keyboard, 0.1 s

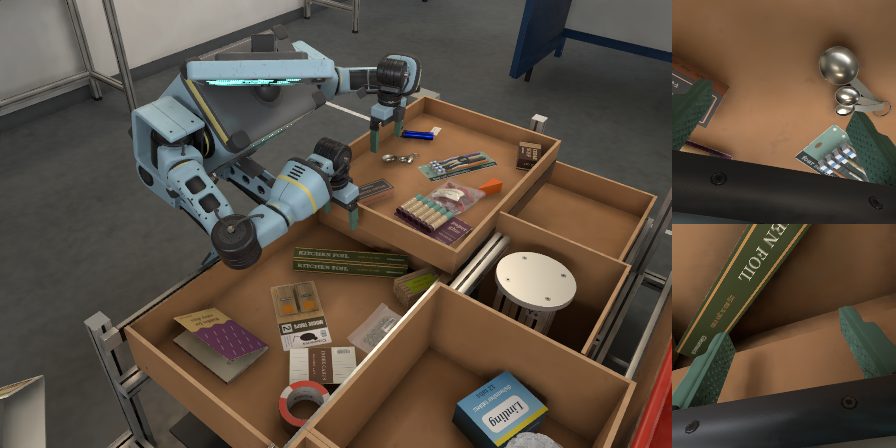R 25 885 1124, 11 99 12, -72 0 69, 86. L 159 802 1384, 0 100 -1, 62 1 79, 110. Base. Camera 1451, 1 63 78, 100 -2 0

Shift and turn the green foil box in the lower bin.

R> a3 f5 s5 e4 x12
